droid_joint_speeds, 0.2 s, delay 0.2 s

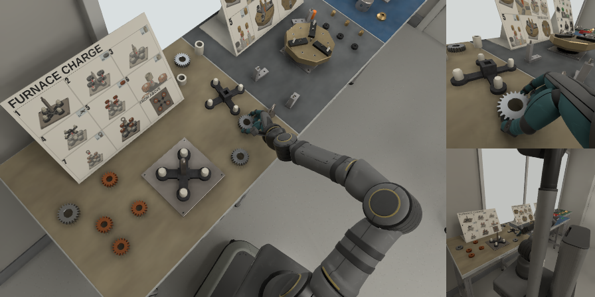R joints 102 54 54 109 33 -17 -24, 418 -399 12, 62 13 -78, 21 -98 0, 33, tips 13 8 104, 13 71 105, 5 37 60. Torso joints 530. Base. Camera 290 110 912, 14 -39 -91, -83 -55 10

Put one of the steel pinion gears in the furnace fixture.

[0.27, -0.40, 0.31, 0.39, -0.05, 0.25, 0.04, 0.77, 0.000, 0.000, 0.000, 0.000, 0.000, 0.000, 0.000, 0.000, -0.007, 0.000, 0.000, 0.000, 0.00]
